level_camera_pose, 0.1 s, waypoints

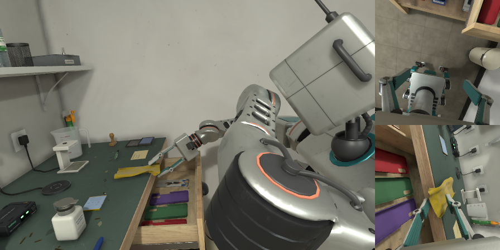R -166 399 899, -87 46 -18, -47 -88 2, 50. L 163 369 532, 5 100 0, 4 0 100, 144. Camera 1266, -2 25 97, 100 10 0
R459600475413546482453412502050 L541592383505600500504500600144

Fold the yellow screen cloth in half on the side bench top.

R458600475413546483453412503050
